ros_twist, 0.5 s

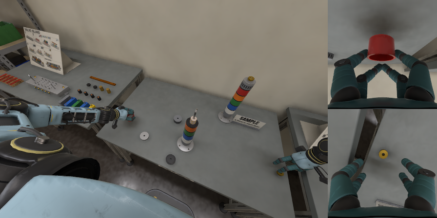R 515 -453 75, 1 0 -100, -46 89 -1, 80, tips 19 -48 131, 19 48 131, -19 48 131, -19 -48 131. L 477 431 70, 69 -6 -72, 9 100 0, 49, tips 19 31 131, 19 -35 131, -19 -6 130, -19 5 130. Base. Camera 123 31 714, 57 26 -78, 41 -91 0

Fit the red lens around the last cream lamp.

right_twist: {linear: {x: 0.000, y: 0.000, z: 0.000}, angular: {x: 0.00, y: 0.00, z: 0.00}}
right_gripper: {position: 0.080}
right_thumb: {thumb_x: 0.000, thumb_y: 0.000, thumb_z: 0.000}
right_index: {index_x: 0.000, index_y: 0.000, index_z: 0.000}
right_middle: {middle_x: 0.000, middle_y: 0.000, middle_z: 0.000}
right_ring: {ring_x: 0.000, ring_y: 0.000, ring_z: 0.000}
left_twist: {linear: {x: -0.004, y: -0.097, z: 0.132}, angular: {x: -0.01, y: 0.00, z: -0.22}}
left_gripper: {position: 0.035}
left_thumb: {thumb_x: 0.000, thumb_y: 0.000, thumb_z: 0.000}
left_index: {index_x: 0.000, index_y: 0.000, index_z: 0.000}
left_middle: {middle_x: 0.000, middle_y: 0.000, middle_z: 0.000}
left_ring: {ring_x: 0.000, ring_y: 0.000, ring_z: 0.000}
cmd_vel: {linear: {x: 0.000, y: 0.000}, angular: {z: 0.000}}
